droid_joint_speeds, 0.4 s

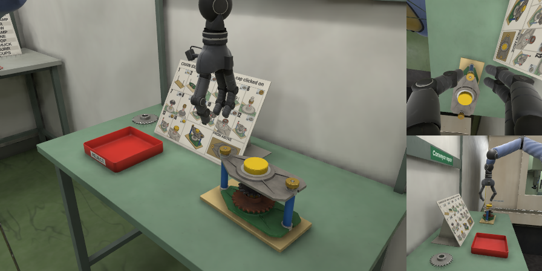R joints 33 123 -47 130 -65 15 145, 333 -685 236, 0 0 -100, 83 -55 0, 45, tips 0 -35 176, 15 33 178, -15 33 178. Torso joints 703. Base. Camera -477 -731 562, 90 8 -44, 9 -100 0

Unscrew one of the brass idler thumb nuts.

[0.17, 0.00, -0.39, -0.11, 0.09, -0.12, 0.31, 0.71, 0.000, 0.000, 0.000, 0.000, 0.000, 0.000, 0.000, 0.000, 0.000, -0.001, 0.000, 0.000, 0.000]
